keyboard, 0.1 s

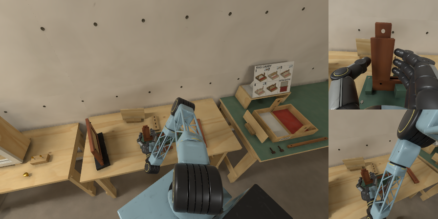R -138 1046 678, -20 0 98, 98 0 20, 61, tips 0 -46 175, 30 37 178, 0 38 178, -30 38 178. Camera 1180, 0 74 67, 100 0 0

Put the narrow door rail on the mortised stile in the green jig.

> z23 thumb 0 -1 0 index 0 2 0 middle 0 2 0 ring 0 2 0
